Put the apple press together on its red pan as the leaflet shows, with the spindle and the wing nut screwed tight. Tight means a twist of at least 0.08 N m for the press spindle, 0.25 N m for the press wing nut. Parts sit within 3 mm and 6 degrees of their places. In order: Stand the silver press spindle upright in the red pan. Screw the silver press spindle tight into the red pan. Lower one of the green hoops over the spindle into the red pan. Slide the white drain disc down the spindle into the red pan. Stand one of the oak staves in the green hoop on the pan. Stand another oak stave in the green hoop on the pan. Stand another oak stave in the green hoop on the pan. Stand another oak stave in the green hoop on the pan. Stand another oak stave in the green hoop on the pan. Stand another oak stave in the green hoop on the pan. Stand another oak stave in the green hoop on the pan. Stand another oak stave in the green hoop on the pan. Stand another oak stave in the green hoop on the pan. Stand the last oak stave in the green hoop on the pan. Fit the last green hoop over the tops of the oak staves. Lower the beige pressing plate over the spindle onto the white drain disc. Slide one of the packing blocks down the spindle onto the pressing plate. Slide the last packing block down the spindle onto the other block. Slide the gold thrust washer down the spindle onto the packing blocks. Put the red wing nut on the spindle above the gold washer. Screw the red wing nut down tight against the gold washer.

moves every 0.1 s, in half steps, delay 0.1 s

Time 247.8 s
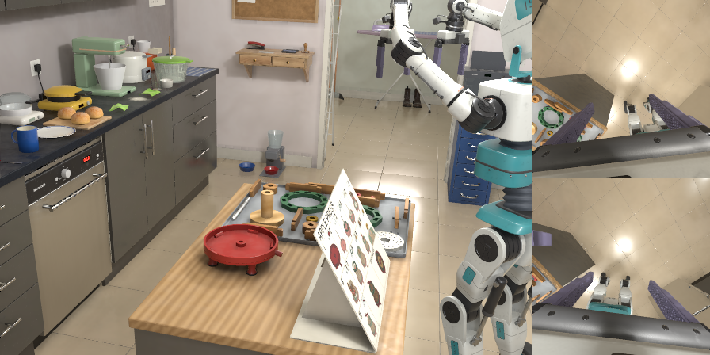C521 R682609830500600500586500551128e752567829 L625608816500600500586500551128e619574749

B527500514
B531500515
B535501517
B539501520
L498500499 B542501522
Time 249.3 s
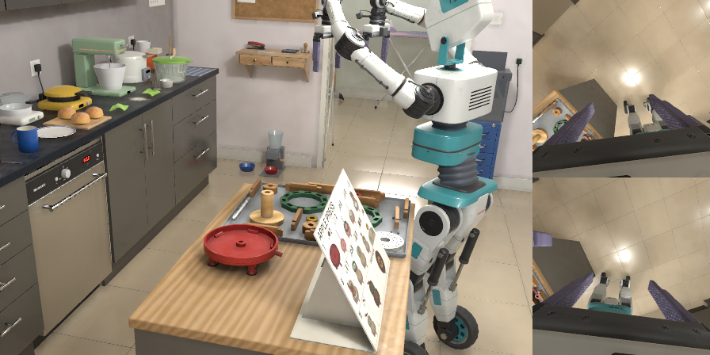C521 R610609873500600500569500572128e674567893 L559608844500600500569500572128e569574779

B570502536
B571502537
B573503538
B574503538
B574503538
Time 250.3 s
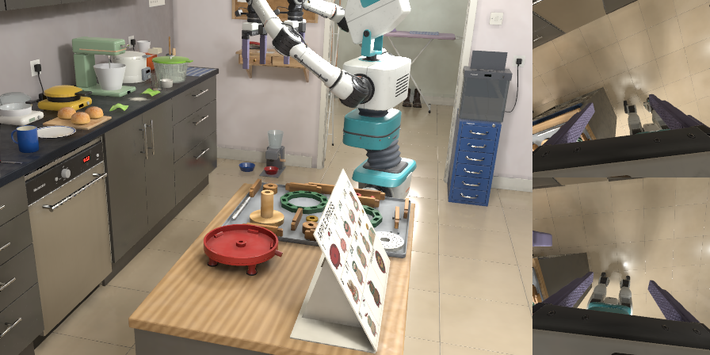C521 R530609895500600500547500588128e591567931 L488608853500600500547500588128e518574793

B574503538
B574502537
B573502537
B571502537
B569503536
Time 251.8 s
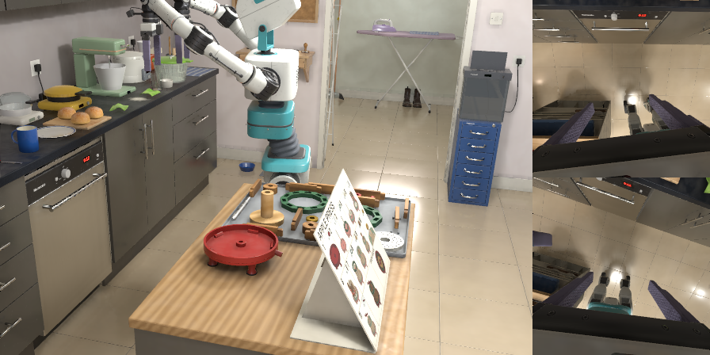C521 R412609888500600500510500599128e455567944 L389608833500600500510500599128e440574789

B541501521
B537501519
R500500500 L500500500 B534500517
B530500515
L501498503 B526500513
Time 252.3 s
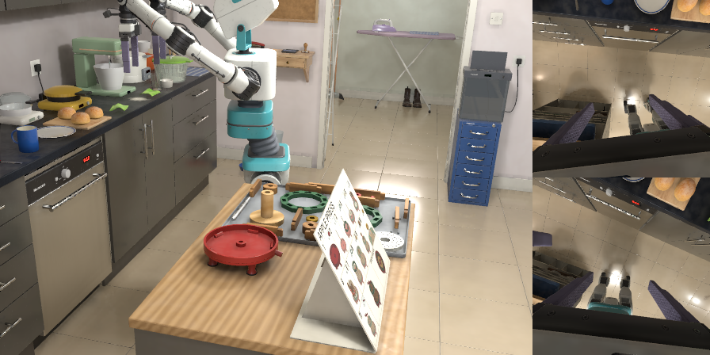C521 R389609881500600500502500600128e428567940 L371608825500600500503500600128e425574785

B522500511
B518500510
R502500501 B514500508
B510500505
B506500503
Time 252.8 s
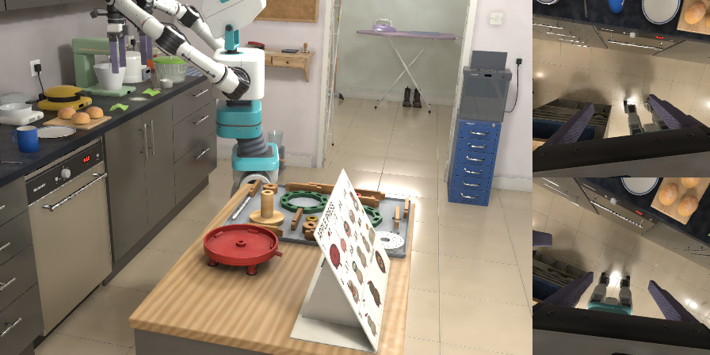C521 R377610877500600500498500600128e414567937 L361608820500600500498500600128e417574782

hold
B503500505
B507501512
B513501521
B518500529
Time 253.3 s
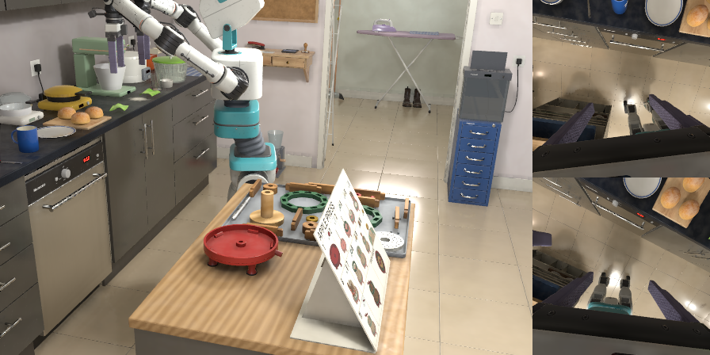C521 R375609875500600500496500600128e410567936 L360608817500600500496500600128e416574781

L499502497 B522500537
R498500499 B526501544
B530502550
B534502556
R499502497 L499502497 B537502562
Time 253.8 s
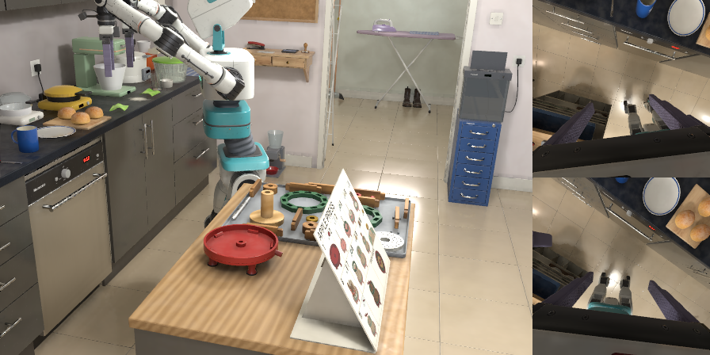C521 R363609857500600500481500598128e389567923 L357608798500600500482500598128e418574770

B540502567
B542503571
B544503575
B546503579
L501500498 B548503581
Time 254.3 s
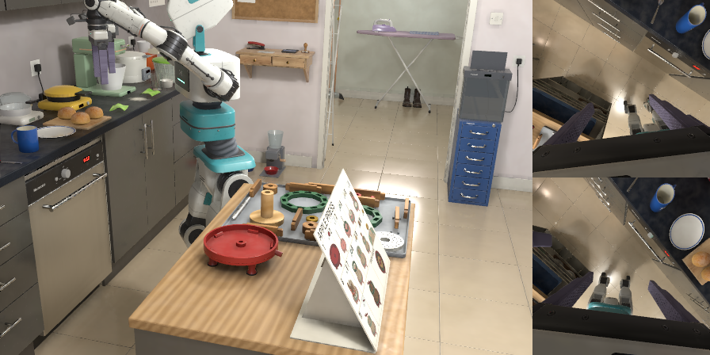C521 R349610823500600500457500590128e357567893 L358608765500600500457500590128e424574753

B549504582
R501500498 B549504582
B549504582
B548504582
B547504580
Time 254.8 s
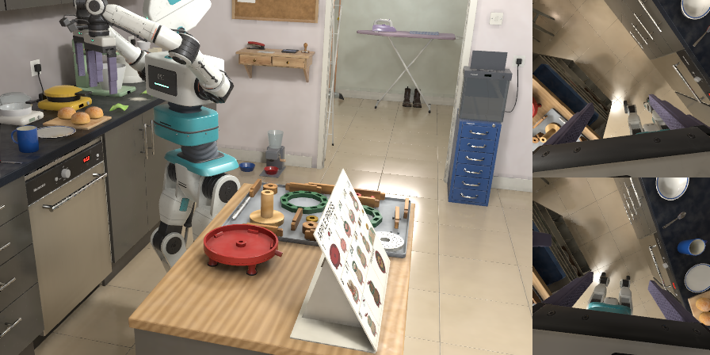C521 R344610779500600500431500572128e330567848 L370608726500600500431500573128e437574736

B546503577
B544503574
B542502570
B539502566
B536502561
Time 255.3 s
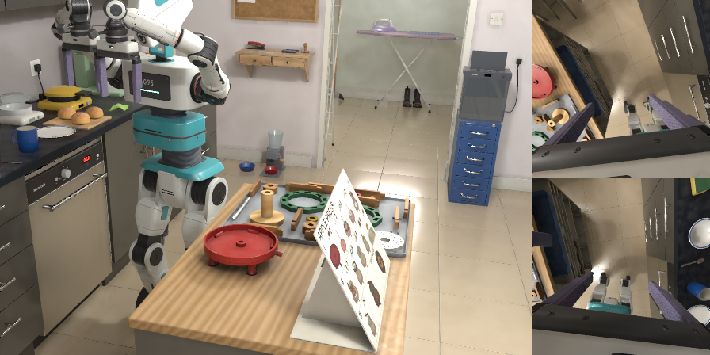C521 R352610738500600500413500550128e318567801 L392608695500600500413500550128e453574724

B532502554
B528501548
R499498502 L499498502 B524501541
B520501534
R499500502 L497500501 B516500526
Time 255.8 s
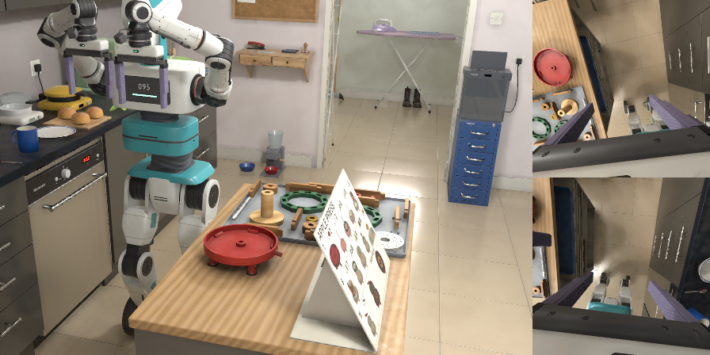C521 R364610713500600500405500531128e319567767 L412608679500600500405500532128e466574719

R499500502 B511500519
B506500511
hold
L499498502
R499500502
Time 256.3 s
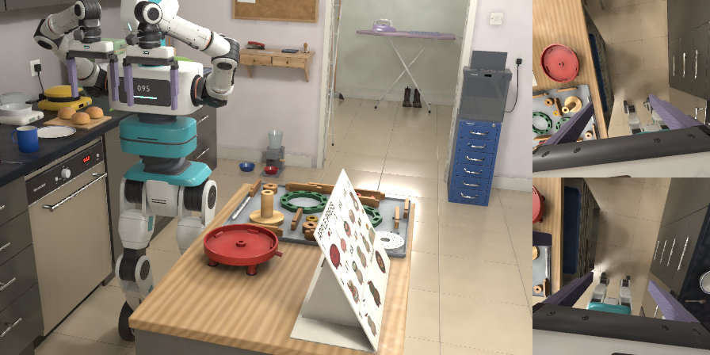C521 R368609706500600500403500526128e320567757 L419608674500600500403500526128e470574718

hold
hold
hold
hold
hold
B505500506
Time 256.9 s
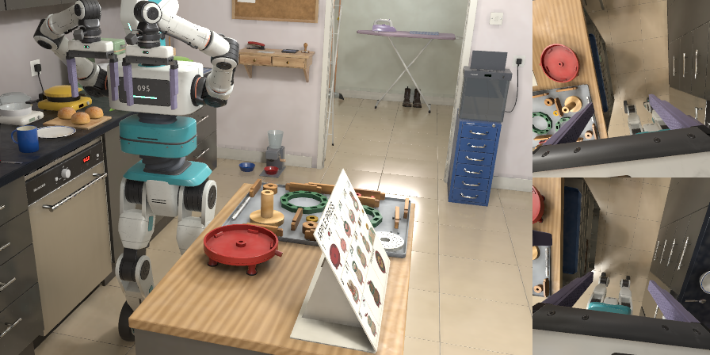C521 R368609706500600500403500526128e320567758 L418608675500600500403500526128e470574718

B515500517
B527501532
L501504494 B539502545
R503502495 L505504496 B549502556
L504502497 B556503565
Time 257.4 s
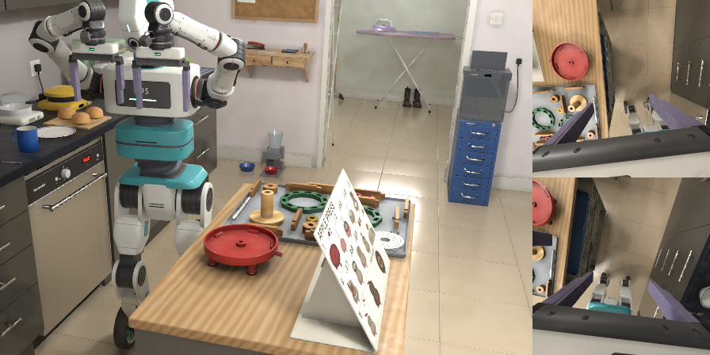C521 R379609686500600500401500513128e324567731 L433608662500600500401500513128e478574712

B560504570
B562504572
R503500499 B562504572
L502500501 B558504568
R502500501 B552503561
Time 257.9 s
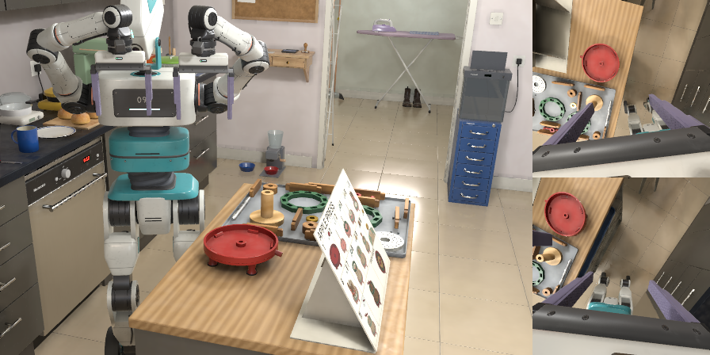C521 R405609654500600500401500488128e339567689 L463608643500600500401500488128e493574703

B544502552
B534502540
R496498503 L496498503 B522501526
L496498503 B510500512
R494498503 L495496502
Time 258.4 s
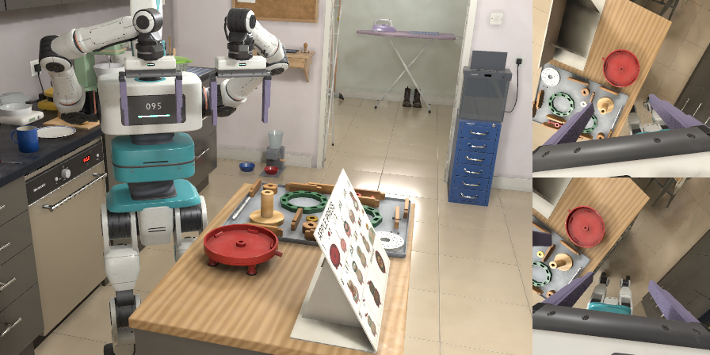C521 R426610637500600500404500473128e357567658 L485608636500600500404500473128e507574700

hold
hold
L503502499
hold
hold
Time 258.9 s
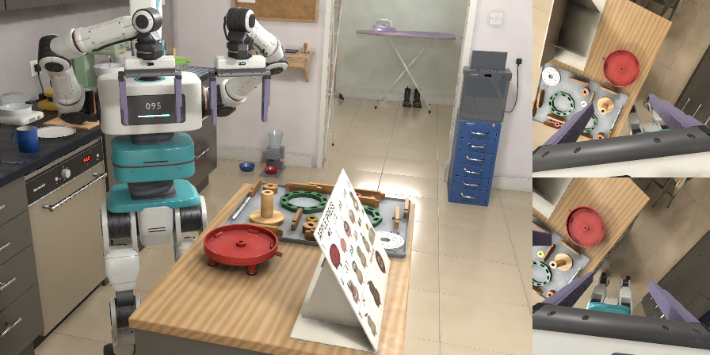C521 R425609637500600500404500473128e357567657 L484608636500600500404500473128e507574699

hold
hold
R496500500 L500504525507506499500e504490514
R486500501500502500500 L501512553514512496500e513482527
R476500503500506500500 L501528578519520494500e524486536
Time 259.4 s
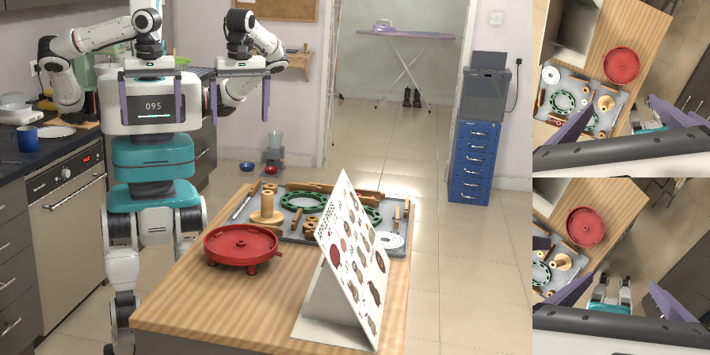C521 R424610637500600500404500473128e357567657 L484609640501600504403501476128e507574700

R467500503500508500500 L500550593525524495460e531494539
R457500504500508500500 L500570598529524497460e533498540
R448500504500508500500 L501584596529522497460e537512533
R441500505500510500500 L500594589526520498500e539528521
R436500504502512501500 L499600581525520500460e539536512
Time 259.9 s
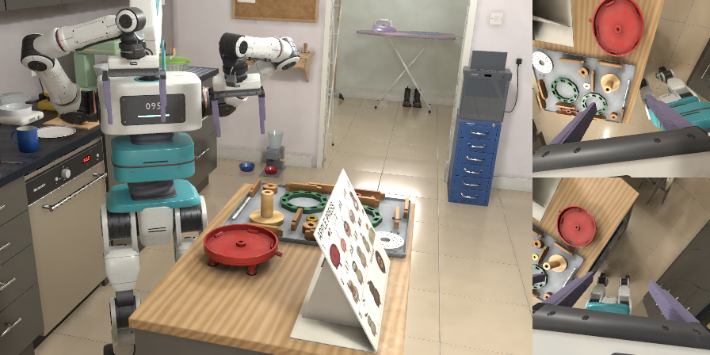C521 R413610638500600499402500480128e346567657 L484626664508597525400509498105e515573711

R432498504502514501500 L501604575524518502460e534538505
R429500505500514500500 L501606571521516502460e530542500
R426500506500514500500e435496524 L501608566520514501460e525544495
R429500505502514501500e438494530 L501608562519514503460e522546489
R431500506502512501500e444502524 L500610559519512503460e517550484
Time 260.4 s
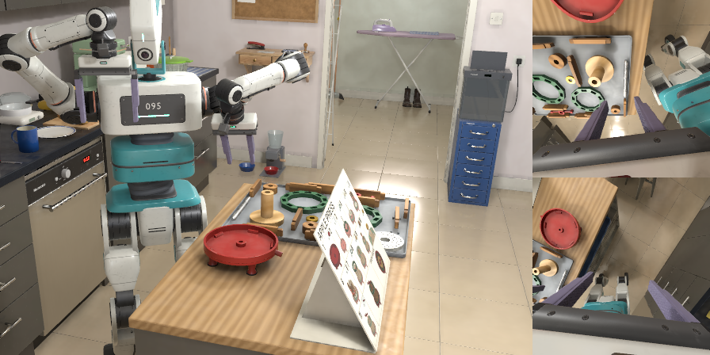C521 R394609639501600499400501493128e328568660 L484655684513590542401506516050e524583712

R434500505501512503500 L499612556517512502500e516560479
R439500504499512502500 L500606550514512503500e511558479
R445500505500510500500 L500596546512510502500
R452498504502508501500 L500574534510506503500
R461498502501508503500 L499550522505504503500
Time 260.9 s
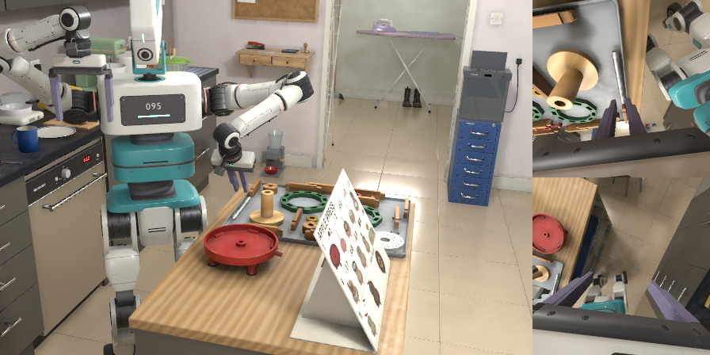C521 R377610641501600500400501504128e313570666 L484683698516583554404501526020e528598706

R474500502 L502524510502502501500
R486500501500502500500 L501506503
R491500500500502500500 L500500500
hold
hold
